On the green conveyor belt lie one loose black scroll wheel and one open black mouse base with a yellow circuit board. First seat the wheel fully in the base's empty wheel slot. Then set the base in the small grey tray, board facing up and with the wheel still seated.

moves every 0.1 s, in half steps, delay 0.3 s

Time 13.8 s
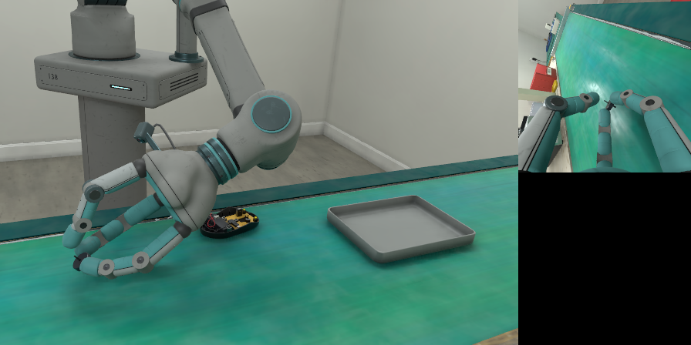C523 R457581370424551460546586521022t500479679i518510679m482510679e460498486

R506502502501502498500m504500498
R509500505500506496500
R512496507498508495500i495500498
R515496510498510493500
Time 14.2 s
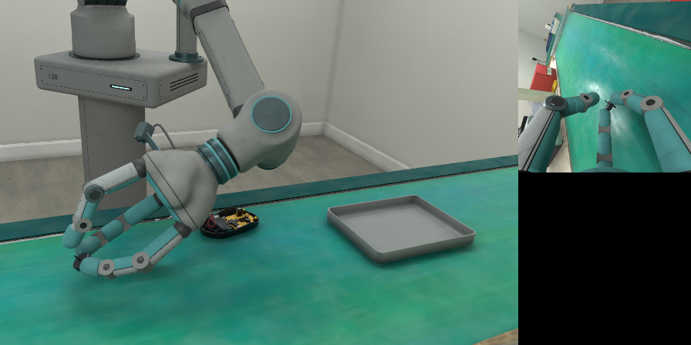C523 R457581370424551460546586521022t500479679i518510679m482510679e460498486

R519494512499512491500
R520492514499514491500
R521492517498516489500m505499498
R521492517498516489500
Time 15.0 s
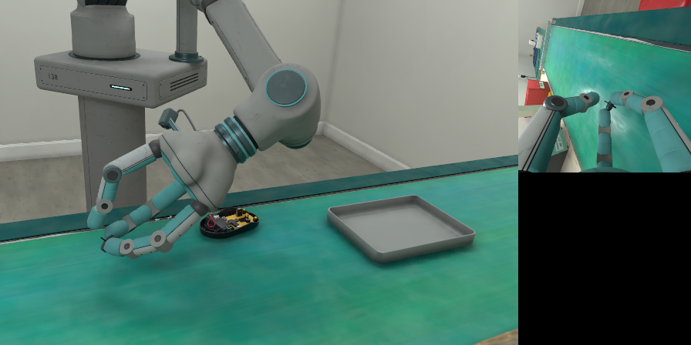C523 R462577376425560472560579509022t500479679i518511679m481511679e462497487

R521492517498516489500i495499498
R519494516498516489500
R519494516500514489500
R522494515500514489500
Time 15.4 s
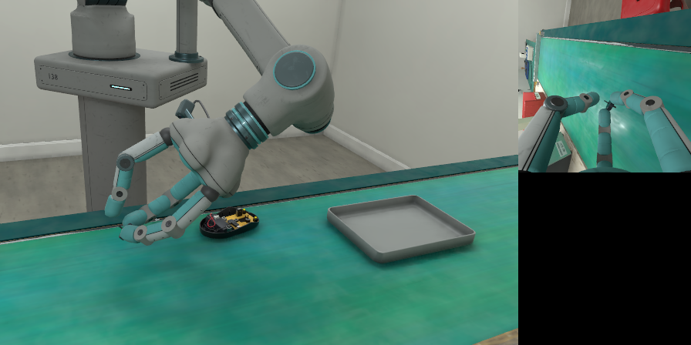C523 R465574381427565479567574500022t500479679i518511679m482510679e464497488

R522494515498516489500m505499499
R520496514498516489500
R522496515498516489500
R523498518500516489500
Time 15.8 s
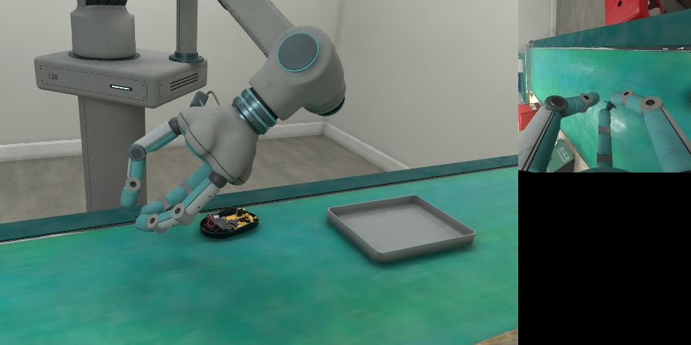C523 R468573385431571486573568492022t500479679i518511679m482510679e464496489

R521498517499516491500i495499498
R519498516497516490500m505499498
R519500516498516489500
R519500516498516489500m505499497
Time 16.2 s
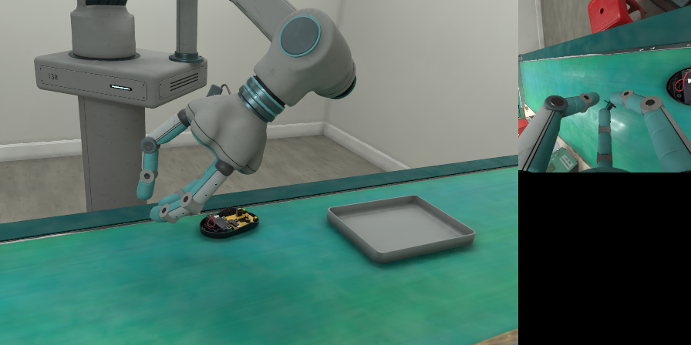C523 R471571390436577493576562482022t500479679i518511679m482510679e465494489

R521502517498514489500
R524502516498514489500
R522504515498516489500m505500498
R522504515498516489500
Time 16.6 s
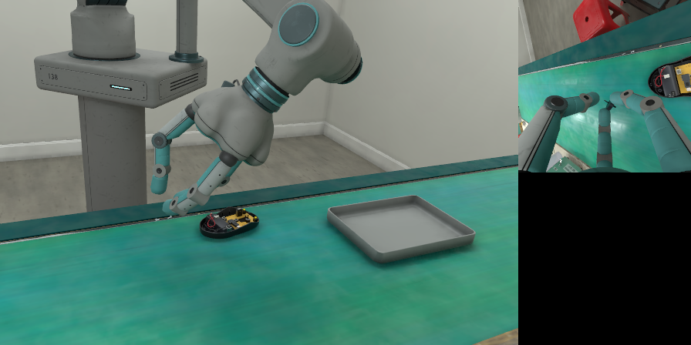C523 R474571395442582498578555471022t500479679i518510679m482510679e465492490

R522504515498516489500
R521506517500516489500i494499497
R519506516500516489500
R522506515498514489500
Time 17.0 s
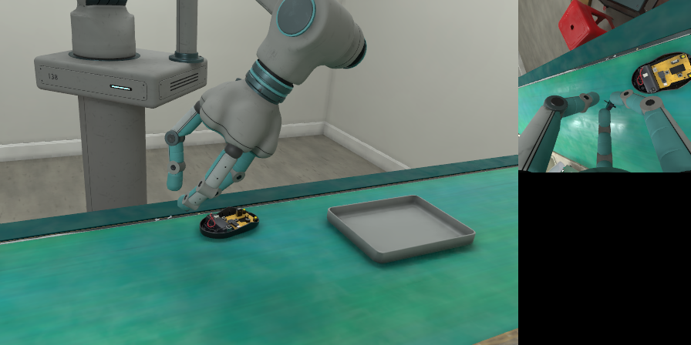C523 R478571399450586503579547461022t500479679i518510679m482510679e464489491

R522506515498514489500
R521508517498516489500
R519508518498516489500i495499498
R519510518498516489500
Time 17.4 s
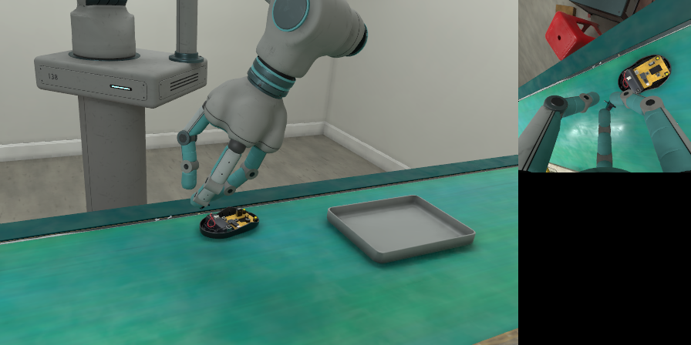C523 R482573404457590507578540452022t500479679i518510679m482510679e464486491

R519512518498516489500
R521512519498514489500
R521512519498514489500
R519512516498516489500
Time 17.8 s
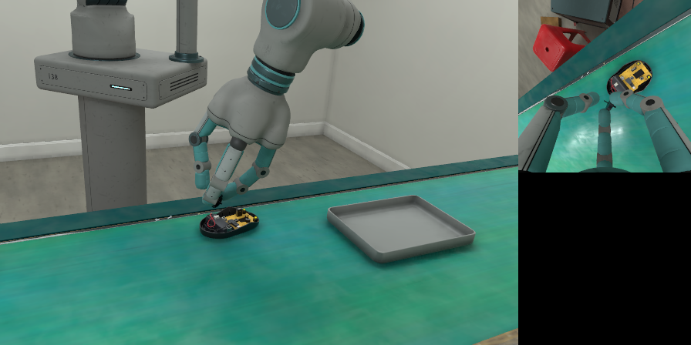C523 R485574409466594510574533441022t500479679i518510679m482510679e463481493

R518514515498516489500
R518512515498514489500i495500498
R519510518498514489500
R519512518498516489500
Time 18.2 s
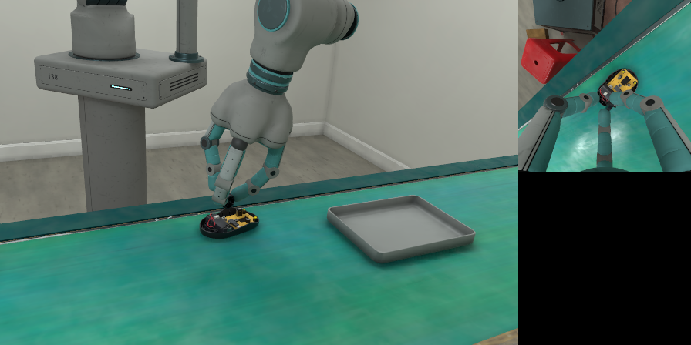C523 R488577414475596511569525433022t500479679i518510679m482510679e462476495

R517512517500514489500
R514510514499510491500
R512508509498508493500
R509506505500506496500
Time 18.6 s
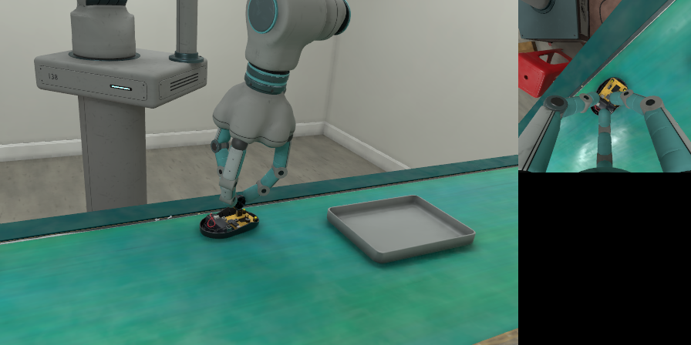C523 R492580419485598512563519425022t500479679i518510679m482510679e460472497

R506504502
Ri494500499m505500499
hold
hold
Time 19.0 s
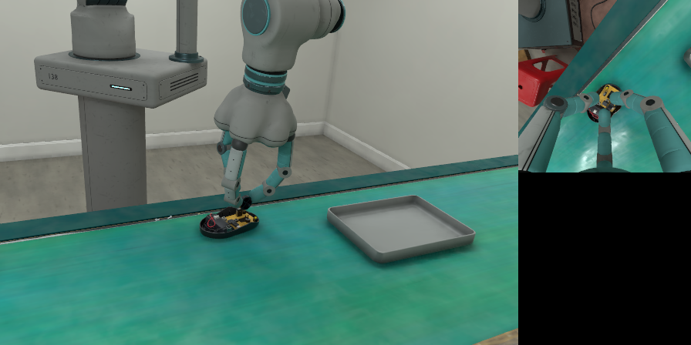C523 R493581421490599512560515421022t500479679i518510679m482510679e459469498

Rm506500498
hold
R503504499i495499497
R503506499m506499497
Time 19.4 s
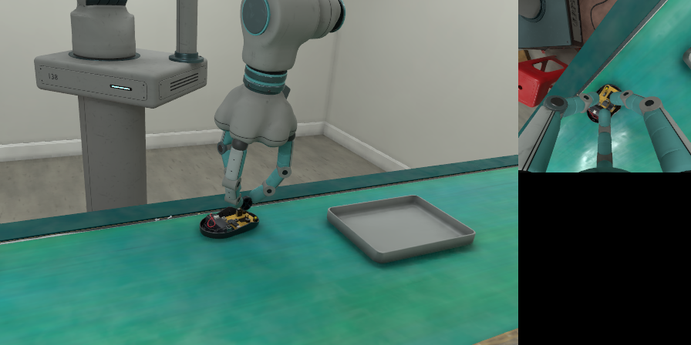C523 R493581421490599512560515421022t500479679i518511680m482511680e459469498

R503508499
R503508499
R502510501
R502510501m505499497
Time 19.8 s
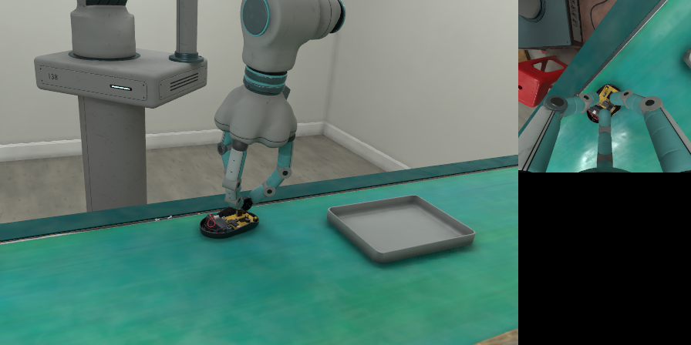C523 R493581421490599512560515421022t500479679i518511679m482511679e459469498

R502510501
R504508500
R504508500m505498498
R503506499
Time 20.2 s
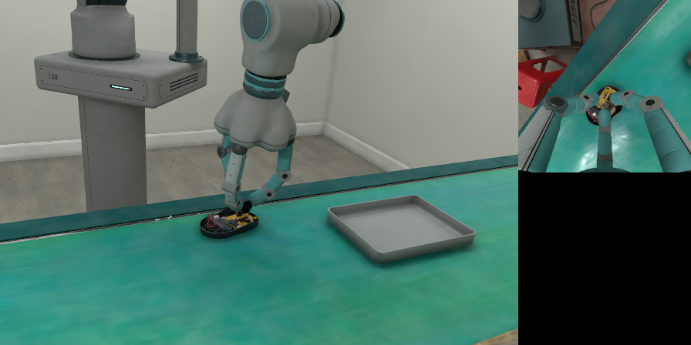C523 R493583422490599512560516421022t500479679i518511679m482511679e459470498

hold
hold
hold
R503504499
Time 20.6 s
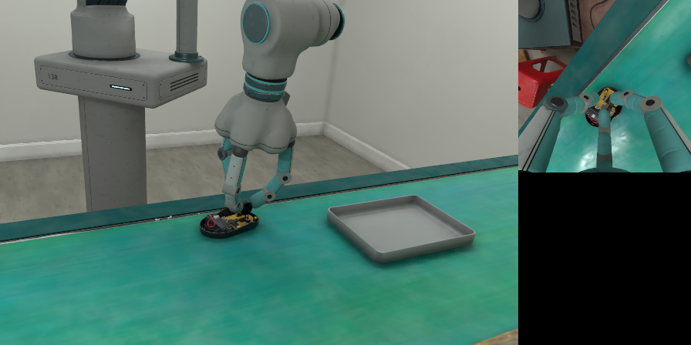C523 R494584422490599512560516421022t500479679i518511679m482510678e460470498

R503506499m506500498
R503508497i495499497
R503508497
R503508499
R503508499i495499498m506499498
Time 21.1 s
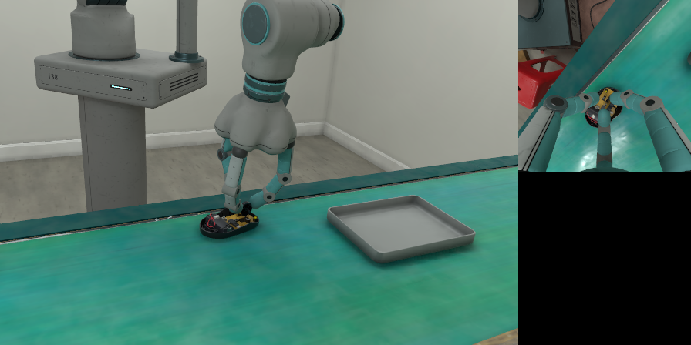C523 R494584422490599512560515421022t500479679i518511679m482510679e460471498

R503508499
R501506496
hold
hold
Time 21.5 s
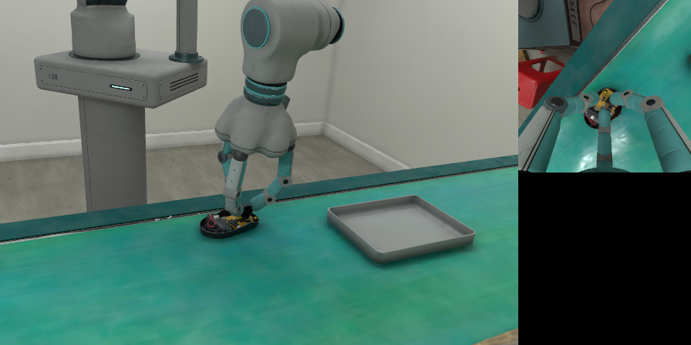C523 R494585422490599512560515421022t500479679i518510678m482510679e460471498

hold
Rm505500498
Ri494499499
R502504501
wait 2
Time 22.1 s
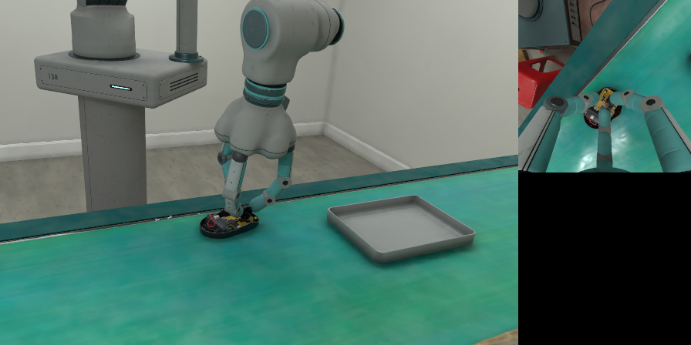C523 R494586421490599512560515421022t500479679i518510678m482510679e460472497

hold
hold
Ri494500497
R503504499
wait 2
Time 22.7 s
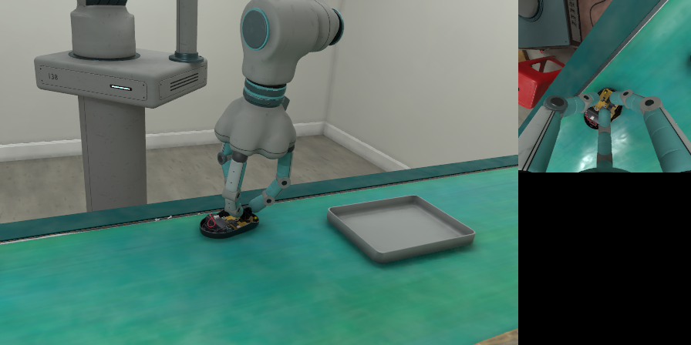C523 R494586422490599512560515421022t500479679i518510680m482510679e460472497

hold
R501504498
hold
hold
R503504499
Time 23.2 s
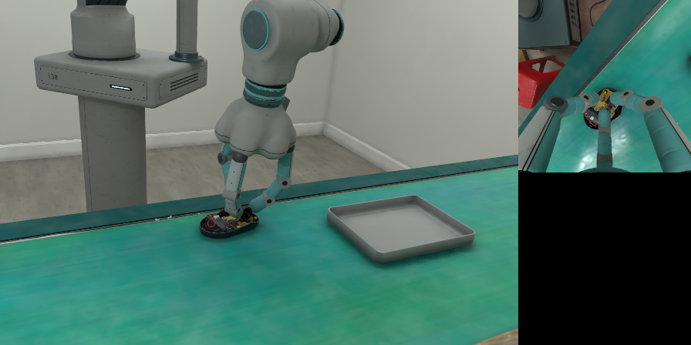C523 R494586422490599512560515421022t500479679i518510679m482510679e460472497

R503506499
R503506497
hold
R501506498
hold
R502506501
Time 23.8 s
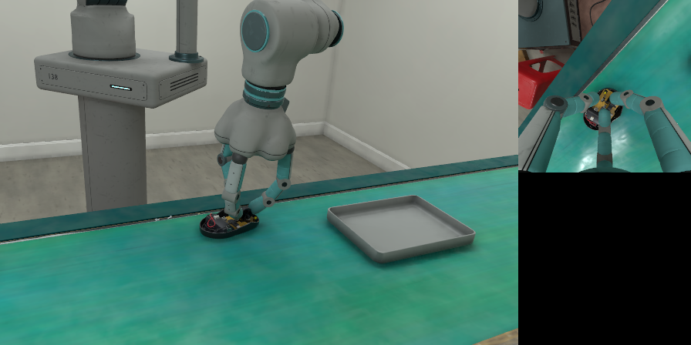C523 R494586421490599512560515421022t500479679i518510679m482510679e460472497

Ri495499497
hold
hold
hold
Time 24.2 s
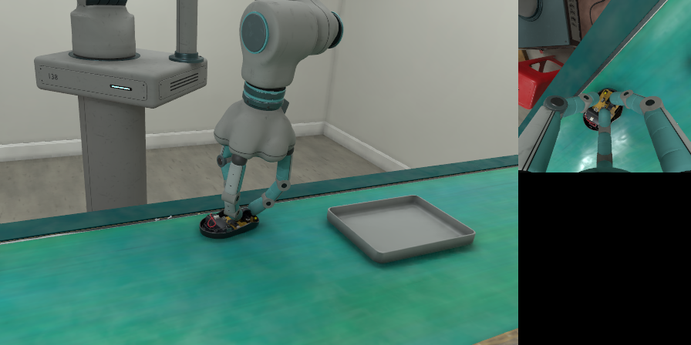C523 R494587421490599512560515421022t500479679i518510679m482510679e460472497

R503504499i495500498
hold
hold
Ri495500499
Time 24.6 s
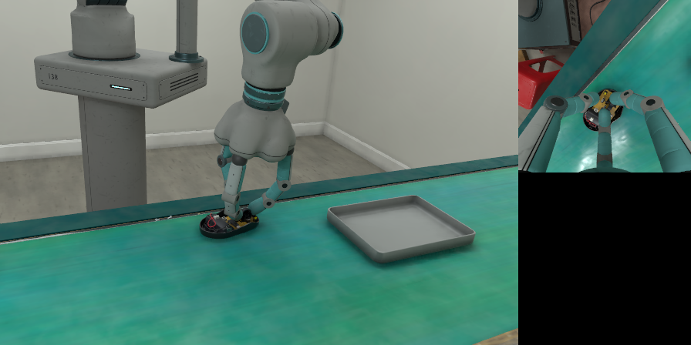C523 R494587422490599512560515421022t500479679i518510678m482510679e460472497

R501504498
R500504500
hold
hold
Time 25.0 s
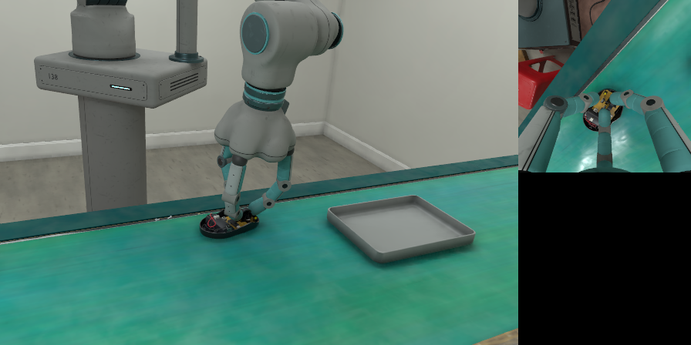C523 R494587422490599512560515421022t500479679i518511678m482510679e460472497

hold
Ri494499498
Rm505499498
hold
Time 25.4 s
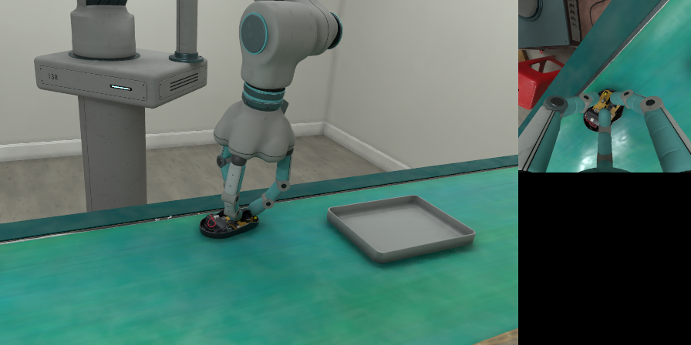C523 R493587422490599512560515421022t500479679i518511679m482511679e460472497

R501502498
hold
R503502499i494498497
hold
R503502499
hold
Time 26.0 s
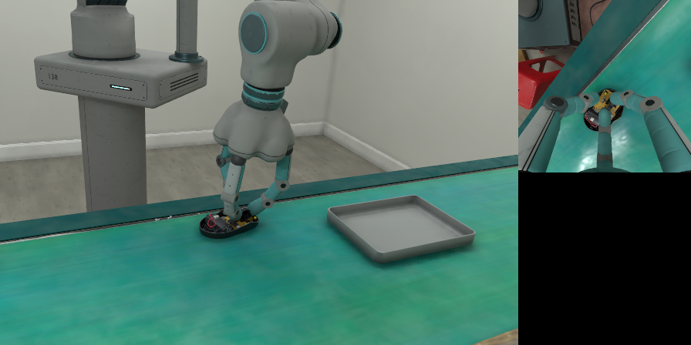C523 R493587422490599512560515421022t500479679i518511679m482511679e460472497

hold
Rm505499498
Ri495499498
R502502501
Ri495500498
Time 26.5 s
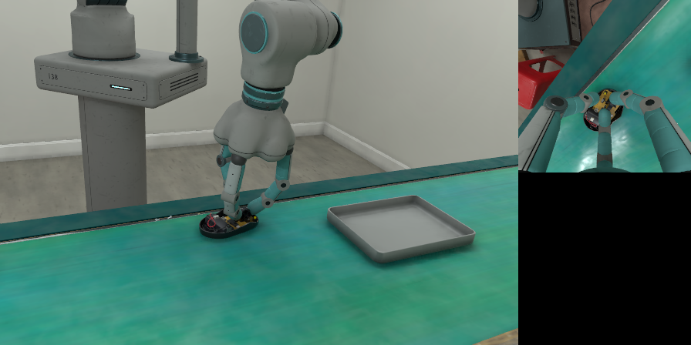C523 R493587422490599512560515421022t500479679i518510679m482510679e460472497

hold
R501504498
hold
Rm506499498
hold
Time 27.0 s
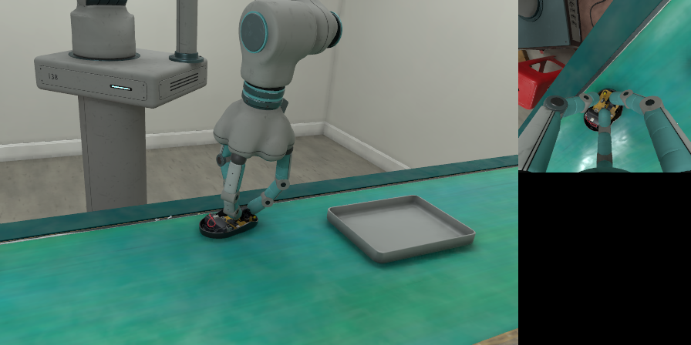C523 R493587422490599512560515421022t500479679i518510679m482510679e460472497

hold
hold
hold
hold
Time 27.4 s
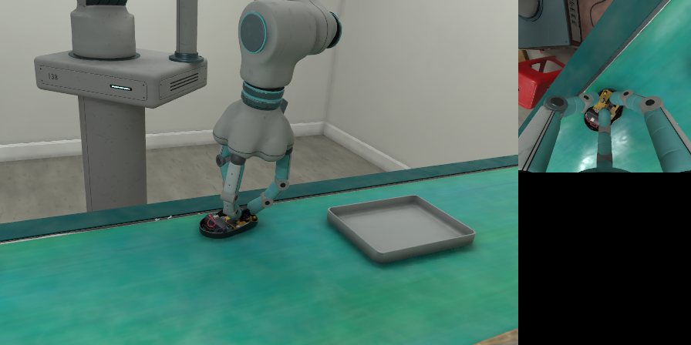C523 R493587422490599512560515421022t500479679i518510679m482510679e460472497

R503504499m505499497
hold
hold
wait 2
R503504499
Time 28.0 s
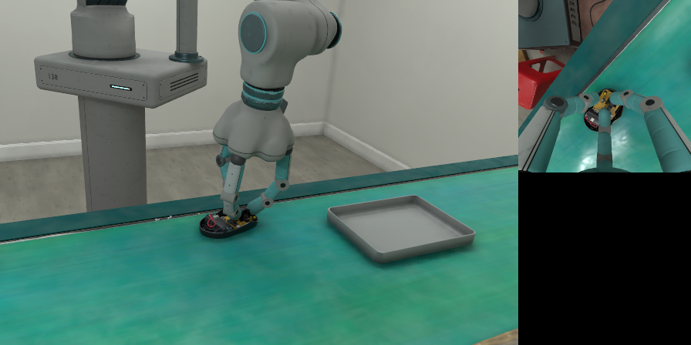C523 R493587422490599512560515421022t500479679i518510679m482510679e460472497

hold
Ri495500497
Rm505500498
Rm505500499
R502502501i494500498
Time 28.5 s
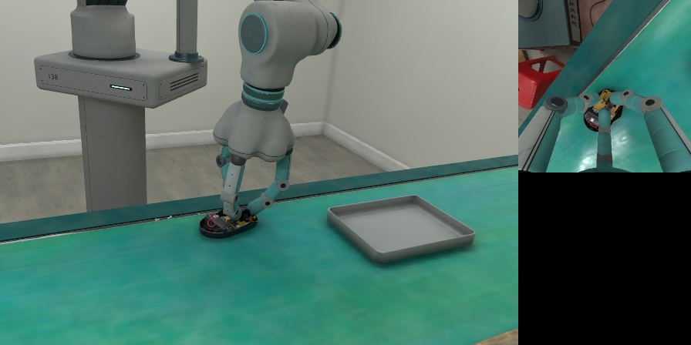C523 R493587422490599512560515421022t500479679i518510679m482510678e460472497

hold
hold
Ri495500499
hold
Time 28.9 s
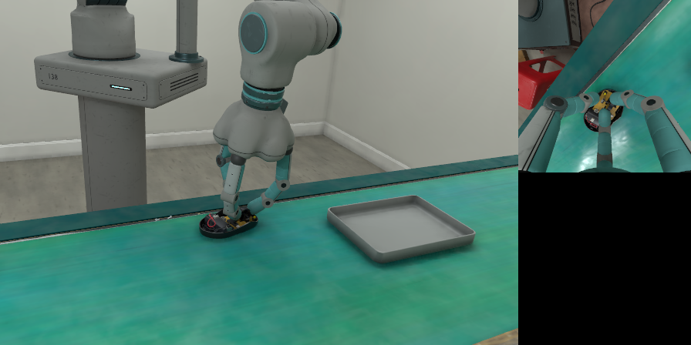C523 R493587422490599512560515421022t500479679i518511678m482511679e460472497

hold
hold
R501504498i495499498m506499497
hold
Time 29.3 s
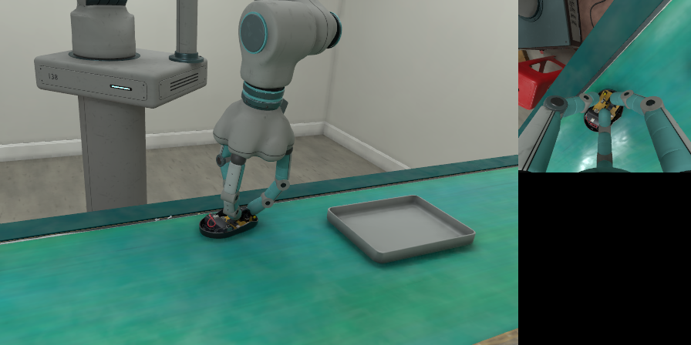C523 R493587422490599512560515421022t500479679i518511679m482511679e460471498

hold
hold
Ri495499498
hold
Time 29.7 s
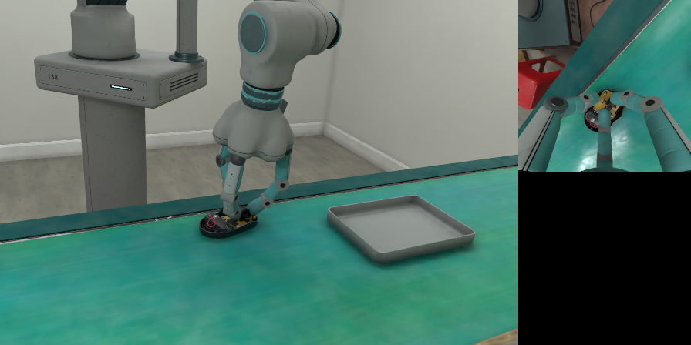C523 R493587422490599512560515421022t500479679i518511679m482510679e460471498

hold
Rm505499498
R501502498500498500500
hold
R503502499500498500500i494499498
